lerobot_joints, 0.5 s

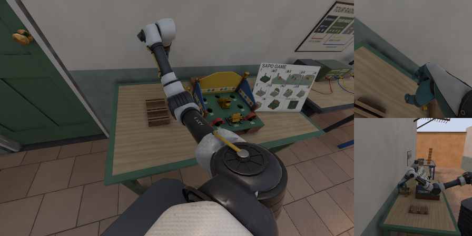R joints 66 27 70 8 -98 15, 624 -488 192, -7 4 -100, 85 -52 -9, 29, tips 15 16 125, 15 78 126, 6 44 74, -10 40 66, -22 39 59. Torso joints 229. Base. Head -46 46. Camera 117 -62 558, 38 -50 -78, -71 -70 10
{"j1.pos": 65.7, "j2.pos": 27.1, "j3.pos": 70.0, "j4.pos": 7.6, "j5.pos": -98.2, "j6.pos": 15.4, "grip.pos": 30, "thumb_x.pos": 15.0, "thumb_y.pos": 16.3, "thumb_z.pos": 124.5, "index_x.pos": 15.2, "index_y.pos": 77.6, "index_z.pos": 125.6, "middle_x.pos": 6.1, "middle_y.pos": 43.5, "middle_z.pos": 74.2, "ring_x.pos": -10.1, "ring_y.pos": 40.3, "ring_z.pos": 66.0, "little_x.pos": -21.6, "little_y.pos": 38.6, "little_z.pos": 59.2, "t1.pos": 229.4, "forward.pos": 0.0, "left.pos": 0.0, "turn_left.pos": 0.0, "pan.pos": -45.8, "tilt.pos": 45.9}

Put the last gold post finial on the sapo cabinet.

{"j1.pos": 59.1, "j2.pos": 31.2, "j3.pos": 72.5, "j4.pos": 3.7, "j5.pos": -96.9, "j6.pos": 28.6, "grip.pos": 31, "thumb_x.pos": 15.0, "thumb_y.pos": 16.8, "thumb_z.pos": 124.6, "index_x.pos": 15.2, "index_y.pos": 77.6, "index_z.pos": 125.6, "middle_x.pos": 6.6, "middle_y.pos": 44.0, "middle_z.pos": 73.9, "ring_x.pos": -10.2, "ring_y.pos": 40.4, "ring_z.pos": 65.4, "little_x.pos": -21.3, "little_y.pos": 38.6, "little_z.pos": 59.0, "t1.pos": 229.4, "forward.pos": 0.0, "left.pos": 0.0, "turn_left.pos": 0.0, "pan.pos": -45.8, "tilt.pos": 45.9}
